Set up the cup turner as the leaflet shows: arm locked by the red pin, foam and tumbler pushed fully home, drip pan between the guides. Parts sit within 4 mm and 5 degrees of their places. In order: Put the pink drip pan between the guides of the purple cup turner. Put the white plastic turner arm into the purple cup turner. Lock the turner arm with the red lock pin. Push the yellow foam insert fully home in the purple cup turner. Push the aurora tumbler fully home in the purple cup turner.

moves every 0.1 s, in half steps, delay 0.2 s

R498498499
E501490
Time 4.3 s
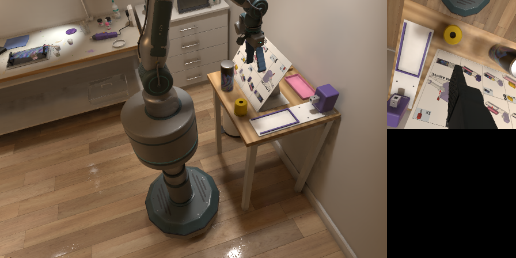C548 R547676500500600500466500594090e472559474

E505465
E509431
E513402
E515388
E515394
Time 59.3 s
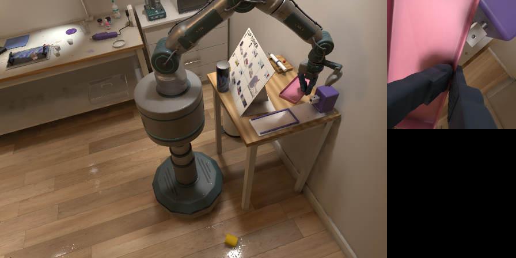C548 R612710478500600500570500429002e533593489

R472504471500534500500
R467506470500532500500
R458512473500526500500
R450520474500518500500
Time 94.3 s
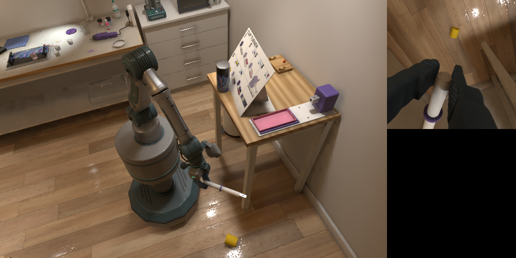C548 R488770401519598492542500591019e435633454

R486598509502500504500
R488596508500500504500
R487596506
R485592507501500502500
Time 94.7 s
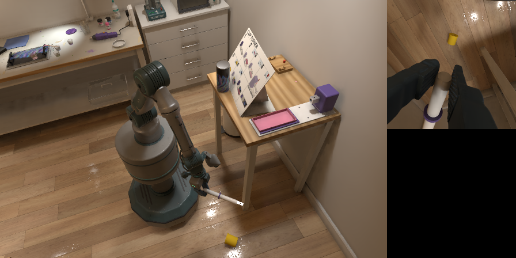C548 R486791402516598493542499591019e446642442

R487572506501500502500
R492550506501500502500
R493540508
R492540506500500500500
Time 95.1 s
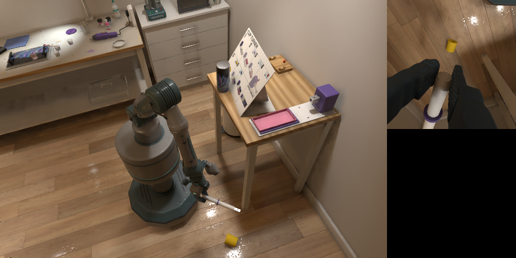C548 R484809403514599494542500591019e455654430

R493538503500500500500
R492534506
R493528508
R493526508499500498500
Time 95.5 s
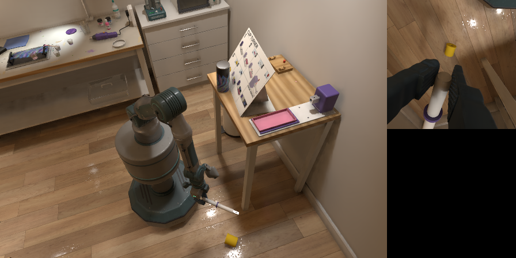C548 R482817404512599495542499591019e459660426

R492526506
R492528506497500499500
R493526508
R487544511498500501500
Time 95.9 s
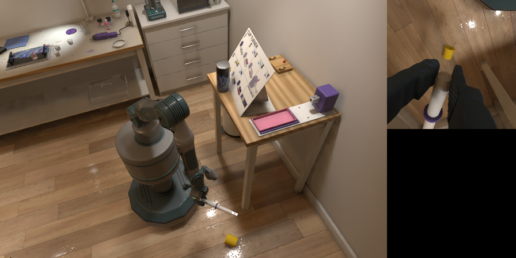C548 R481824405511599496542499591019e461666423

R483558510500500500500
R487542506
R495512503500500500500
hold
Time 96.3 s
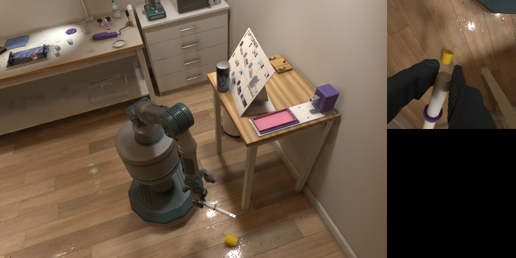C548 R479834407511599497542498591019e465674418

hold
hold
B496496500
B487486500
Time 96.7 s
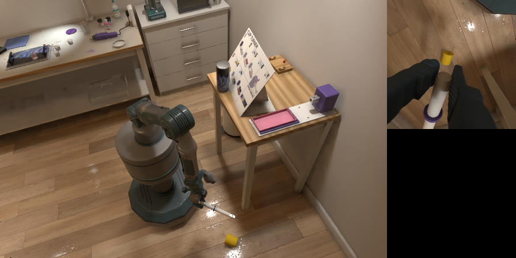C548 R479834407510599497542499591019e465676417

B477474500
B468465500
B463460500
B462459500
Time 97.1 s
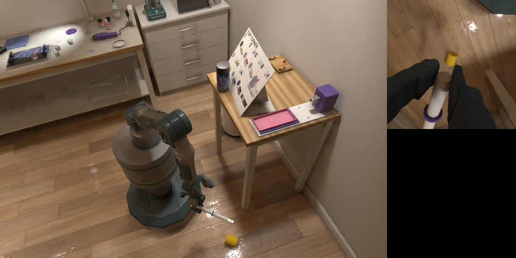C548 R475834398510599497542499591019e462676410

B465462500
B473470500
B483481500
hold
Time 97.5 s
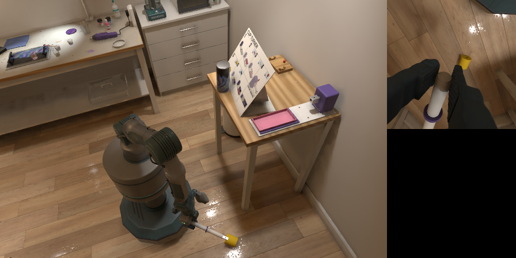C548 R466834378510599497542498591019e454676390

hold
hold
hold
hold
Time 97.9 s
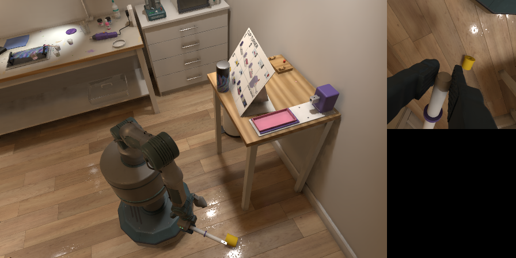C548 R465834374510599497542499591019e451675384

hold
hold
B496504500
B490509500
B488512500
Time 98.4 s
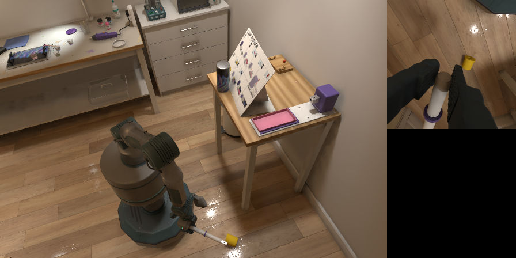C548 R465834374510599497542498591019e452676384

B492508500
hold
hold
hold
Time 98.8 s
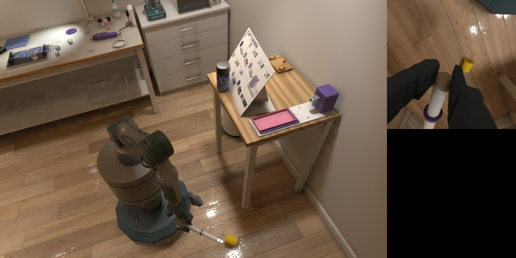C548 R460834377511599497542498591019e447676386

hold
R530506508501500493500
R563512512502500486500
R577514520505498484500
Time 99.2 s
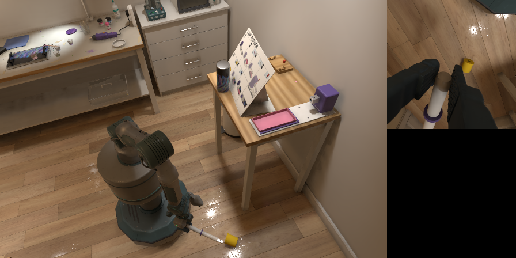C548 R460834376510599497542499591019e447676386

R571510529510498484500
R567508537513498486500
R562510545515498489500
R548512546513498495500
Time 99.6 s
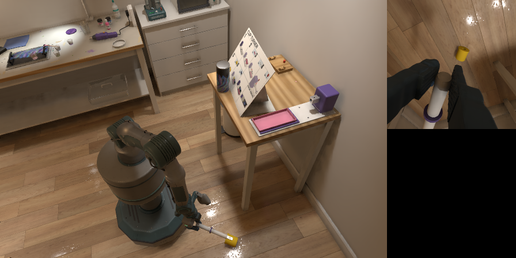C548 R474837380519598501541491591019e453680389

R537514543513498499500
R525516538512498504500
R522516533510498508500
R518516534508498509500
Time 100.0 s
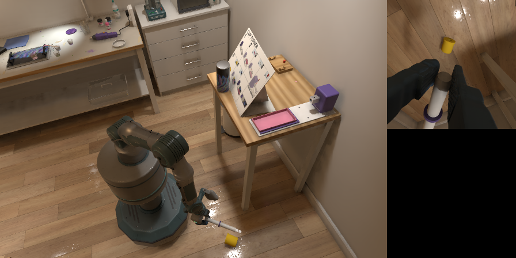C548 R485840389523597511539481590019e459684392

R517516532507500510500
R515516529504500509500
R511518527502498511500
R510518522501498512500
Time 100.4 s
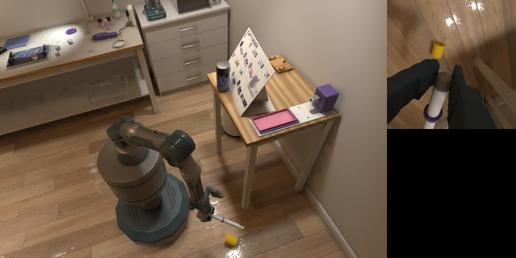C548 R490844396516597517540478589019e465688396

R510518519499500513500
R511518517496500512500
R511516514495500510500
R512516512493500511500
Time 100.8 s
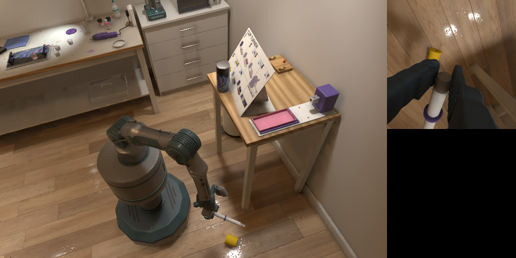C548 R492849401507598518541481589019e470693400

R514518508492500510500
R515518505489500509500
R517518502488500507500
R522516499487500505500
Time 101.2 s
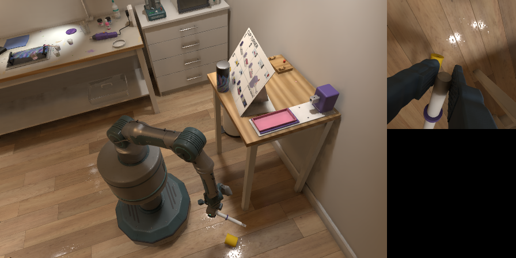C548 R495853403499599514542488590019e475697406

R523514497486500503500
R515508499
R504502500496502500500
R500496500
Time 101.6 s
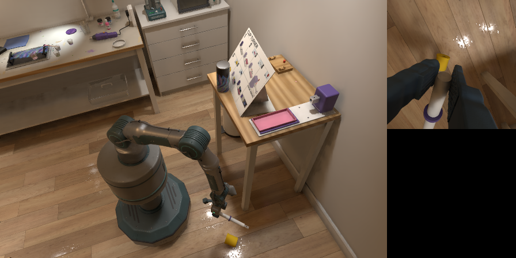C548 R499857403494600505542498591019e480701411

hold
R498498501
R491512504
R482528509
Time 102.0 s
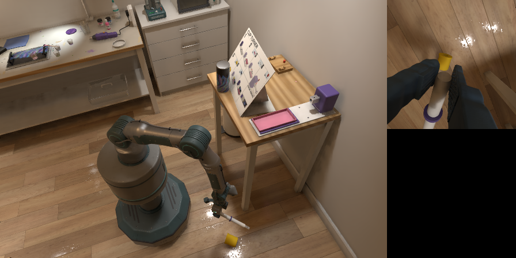C548 R500858403494600503543500590019e480702412

R473544513
R467556515
R462564518499498498500
R460566519
